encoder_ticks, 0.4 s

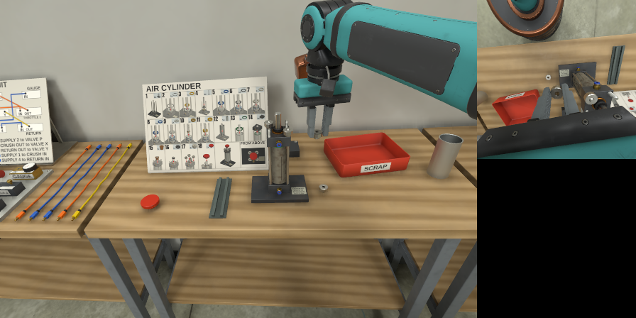R joints -8 -13 101 1 92 14, 510 63 224, 0 1 -100, 11 99 1, 22. Base. Camera -18 317 539, 83 -10 -56, -17 -98 -9
1961,1896,3194,2055,3100,2205,22,0,0,2048

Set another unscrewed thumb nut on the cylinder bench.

2001,1872,3351,2048,2967,2230,0,0,0,2048
